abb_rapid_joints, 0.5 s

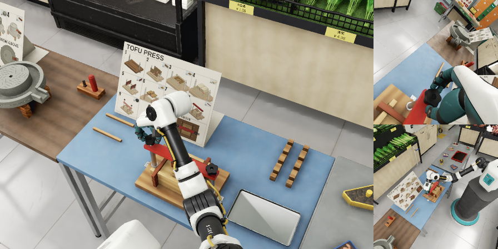R joints 45 16 83 37 -95 -30, 608 -278 180, 0 0 -100, 81 59 0, 33, tips 15 22 124, 24 70 126, 6 69 125, -10 43 56, -22 42 51. Torso joints 357. Base. Camera -197 -8 1228, 58 -30 -76, -50 -86 -4
MoveAbsJ [45.2,16.2,82.5,36.6,-95.0,-30.3], vmax, fine, tool0;
g_MoveTo 32.9;
Set_thumb [15.0,21.8,124.1];
Set_index [24.1,69.8,125.8];
Set_middle [6.0,69.4,125.1];
Set_ring [-10.1,42.7,55.8];
Set_little [-21.8,41.9,51.0];
Set_torso [356.9];
Set_base [0.0,0.0,0.0];

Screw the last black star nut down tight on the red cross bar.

MoveAbsJ [40.2,9.4,89.0,13.2,-90.7,-5.7], vmax, fine, tool0;
g_MoveTo 17.5;
Set_thumb [16.8,43.3,118.6];
Set_index [22.5,57.8,123.1];
Set_middle [5.8,60.3,122.0];
Set_ring [-10.2,42.5,55.9];
Set_little [-21.2,41.0,51.3];
